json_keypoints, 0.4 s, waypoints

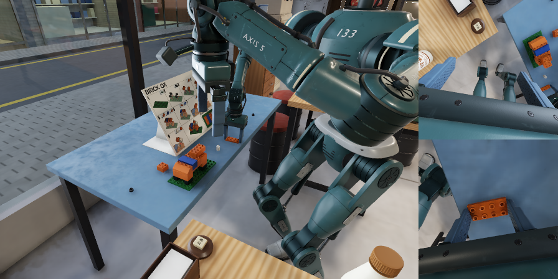R 270 -300 12, 0 0 -100, 75 -66 0, 63. L 512 169 359, 0 0 -100, 0 -100 0, 110. Base. Camera 634 619 575, -23 -84 -50, -97 26 0
{"right": {"points": [270.6, -299.5, 132.1, 239.0, -272.8, 12.0, 301.5, -327.2, 12.1]}, "left": {"points": [512.1, 168.9, 479.1, 512.1, 103.9, 359.1, 512.1, 233.9, 359.1]}, "base": [0.0, 0.0, 0.000]}

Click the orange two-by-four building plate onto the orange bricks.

{"right": {"points": [272.2, -298.5, 169.4, 244.9, -273.9, 49.5, 299.4, -322.3, 49.3]}, "left": {"points": [511.9, 168.3, 479.1, 511.9, 103.3, 359.1, 511.9, 233.3, 359.1]}, "base": [0.0, -0.2, 0.000]}
